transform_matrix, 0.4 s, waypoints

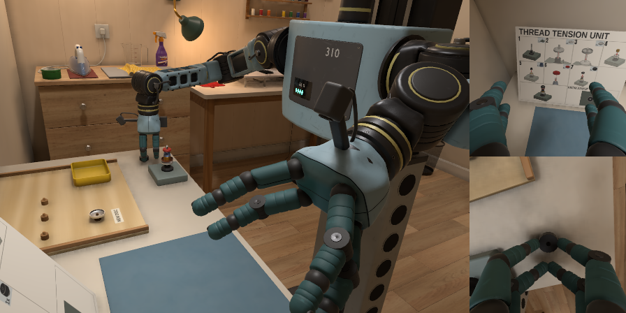R 374 -417 19, 0 0 -100, -27 -96 0, 22, tips 18 -18 131, 19 20 131, -19 6 127, -19 -6 127. L 479 360 251, 88 9 -47, 11 -99 0, 112, tips 19 66 131, 19 -66 131, -19 -66 131, -19 66 131. Base. Camera 603 543 428, -44 -81 -38, -89 46 6
right matrix: 0.964 -0.267 0.003 0.374 -0.267 -0.964 0.001 -0.417 0.002 -0.002 -1.000 0.019; gripper: 0.022; thumb: 0.018 -0.018 0.131; index: 0.019 0.020 0.131; middle: -0.019 0.006 0.127; ring: -0.019 -0.006 0.127
left matrix: 0.466 0.106 0.878 0.479 0.053 -0.994 0.092 0.360 0.883 0.003 -0.469 0.251; gripper: 0.112; thumb: 0.019 0.066 0.131; index: 0.019 -0.066 0.131; middle: -0.019 -0.066 0.131; ring: -0.019 0.066 0.131
base: 0.000 0.000 0.000

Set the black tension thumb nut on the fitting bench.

right matrix: 0.964 -0.268 0.003 0.374 -0.268 -0.964 0.001 -0.417 0.002 -0.002 -1.000 0.018; gripper: 0.037; thumb: 0.018 -0.026 0.130; index: 0.019 0.028 0.130; middle: -0.019 0.019 0.129; ring: -0.019 -0.019 0.129
left matrix: 0.477 0.103 0.873 0.479 0.054 -0.995 0.088 0.360 0.877 0.005 -0.480 0.251
